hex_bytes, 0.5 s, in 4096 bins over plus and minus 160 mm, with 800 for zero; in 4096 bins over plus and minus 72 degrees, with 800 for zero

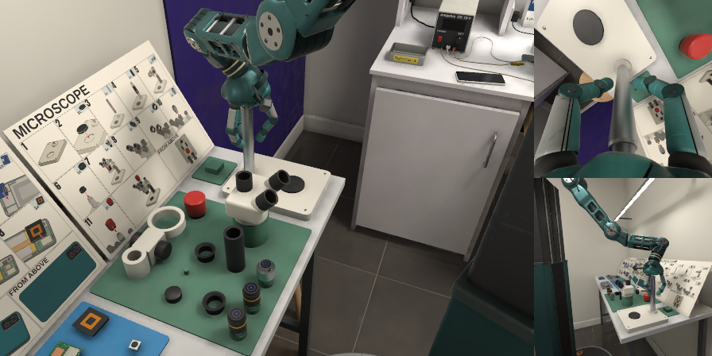R -50 554 833, 0 100 -1, -100 0 5, 34, tips 0 -25 152, 22 13 152, -22 13 152. Base. Camera 677, -1 63 78, 100 1 0

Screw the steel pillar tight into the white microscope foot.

8077F67F87FD8061A1C3E800800800800800800800800800800800800
